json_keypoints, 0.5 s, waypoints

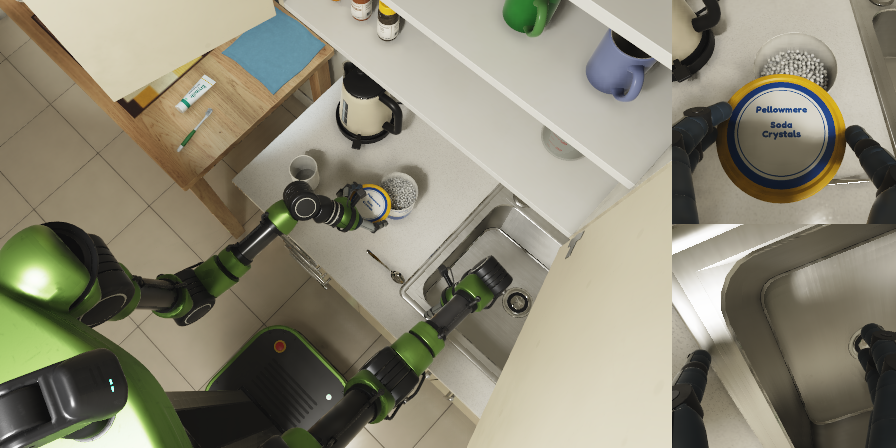R 599 -223 33, 8 5 -100, 97 -25 6, 126, tips 0 -75 146, 12 74 147, -12 74 147. L 614 94 147, 66 -4 -75, -14 -99 -7, 104, tips 0 63 144, 12 -52 147, -12 -65 145. Camera 289 -221 1489, 16 24 -96, 70 -71 -6
{"right": {"points": [590.4, -228.2, 152.7, 528.9, -204.1, 28.7, 670.0, -241.3, 37.7], "thumb": [0.0, -74.8, 145.6], "index": [11.5, 73.6, 146.7], "middle": [-11.5, 73.6, 146.7]}, "left": {"points": [534.4, 99.2, 237.1, 605.2, 32.8, 143.0, 622.1, 155.7, 151.2], "thumb": [0.0, 62.6, 144.5], "index": [11.5, -52.5, 147.1], "middle": [-11.5, -65.2, 145.0]}}

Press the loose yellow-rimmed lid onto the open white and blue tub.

{"right": {"points": [589.9, -228.5, 152.7, 528.6, -204.4, 28.6, 669.6, -241.6, 37.7]}, "left": {"points": [567.7, 76.1, 234.2, 639.6, 18.2, 141.7, 655.4, 120.7, 148.1], "thumb": [0.0, 44.0, 146.8], "index": [11.5, -43.5, 148.1], "middle": [-11.5, -42.7, 148.0]}}
